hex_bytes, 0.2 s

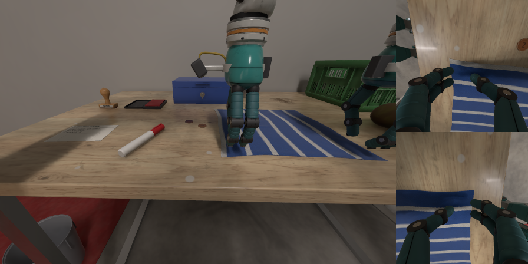R 319 123 238, 1 100 -3, -3 -3 -100, 30, tips 0 -24 145, 12 23 146, -12 23 146. L 72 125 249, 0 100 -3, 3 3 100, 30, tips 0 24 145, 12 -23 147, -12 -23 147. Camera 163, 0 44 90, 100 0 0

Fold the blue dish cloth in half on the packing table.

7FC7DC8B0800800800C288008008008008008008008008007F58298B3800800800C1F800800800800800800800800800
